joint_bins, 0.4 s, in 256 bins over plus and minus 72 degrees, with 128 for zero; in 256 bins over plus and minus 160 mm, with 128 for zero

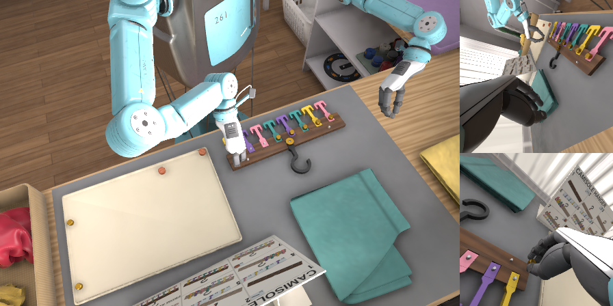R joints 80 49 -119 136 25 -98 138, 351 -248 61, 0 0 -100, 78 -63 0, 8, tips 15 35 124, 24 56 126, 6 59 125. L joints 65 16 -39 50 87 -73 -106, 634 96 147, 44 -26 -86, 34 94 -10, 10, tips 15 -34 124, 21 -59 125, 4 -59 125. Torso joints 318. Base. Camera 651 -587 880, -34 35 -87, 77 63 -5

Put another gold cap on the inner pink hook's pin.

123 107 137 116 139 119 135 0 128 128 128 128 128 128 128 128 128 128 128 128 127 128 128 127 28 128 128 128 128 128 128 128 128 128 130 128 128 128
